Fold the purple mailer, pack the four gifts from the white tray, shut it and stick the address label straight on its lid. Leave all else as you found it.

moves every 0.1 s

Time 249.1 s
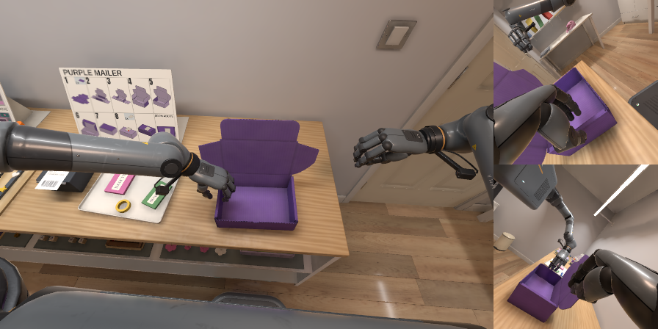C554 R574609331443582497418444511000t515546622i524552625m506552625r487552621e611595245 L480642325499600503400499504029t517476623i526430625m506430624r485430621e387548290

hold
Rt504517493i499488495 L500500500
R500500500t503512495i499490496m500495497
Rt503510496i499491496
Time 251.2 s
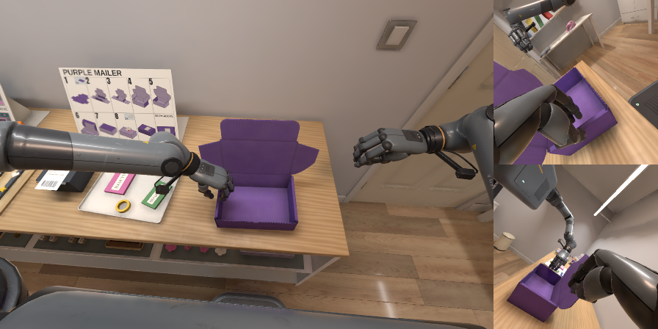C554 R574609331443582497418444511000t515547622i524553625m506552625r487552621e611595245 L480642326499600502400499505018t517472624i525438625m506436625r486436621e388548290

Rt503512495i499490496 L500502500t500494500i499506500m500505500r500505500
Rt503513495 Lt500494500i499506500m500505500r500505500
Ri499489496 Lt500495500i499507500m500505500r500505500
Ri499489496 Lt500494500m500505500r500505500
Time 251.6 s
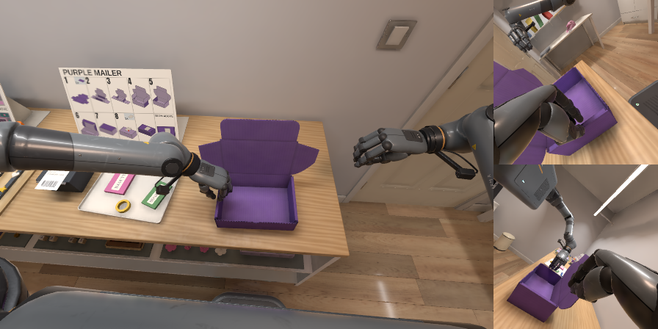C554 R574609331443582497418444511000t515547622i524553625m506552625r487552621e611595245 L480643326499600502400499505004t517465624i524446626m506444625r487444621e388549291

Rt503510496i499491497m500495498 L500500500t500494500m500505500r500505500
Rt503508497i499492497m500496498 Lt500494500m500505500r500504500
Rt503507497i499493497 Lt500498499i500501499m500501500
L500502500t501487495i499507496m500503498
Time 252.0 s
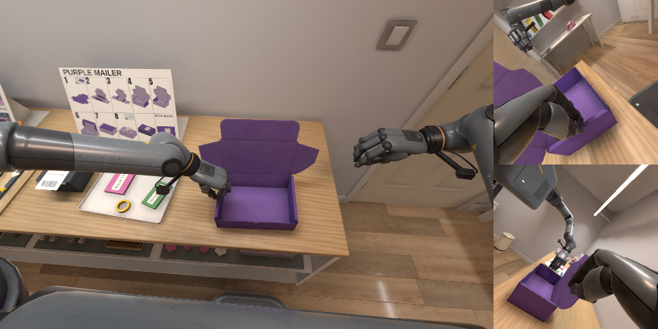C554 R574609331443582497418444511000t516546622i524553625m506552625r487552621e611595245 L480643326499600502400499505000t517461624i524449625m506448625r487448621e388549291

Rt503510497i499492497 L500505500t502478491i499513494m500506497
Rt503516494i499489495m500494497 L500507500t505464480i498521489m500511494
Rt503514494 L500507500t506466481
Rt502507497i499493497m500496498 L500507499
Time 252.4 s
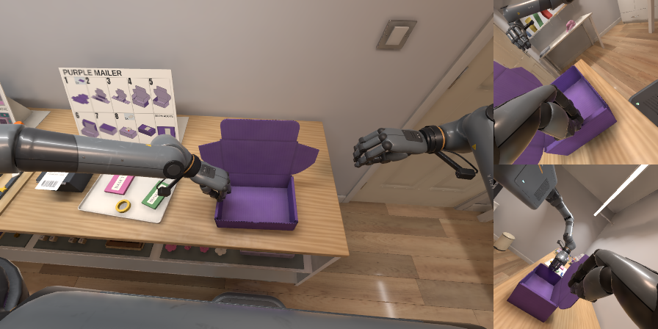C554 R574609331443582497418444511000t515547622i524553625m506552625r487552621e611595245 L480645326499600503400499505000t515455622i524449624m506450623r487448621e388550291

Rt503509496i499492497m500495498 L500510499
Rt503513495i499489496m500494497 L499511499
Rt504516493i499488495 Lt507470483i498523489m500508497r500504500
Rt503513495i499489496 Lt507469482i498521489r500501500
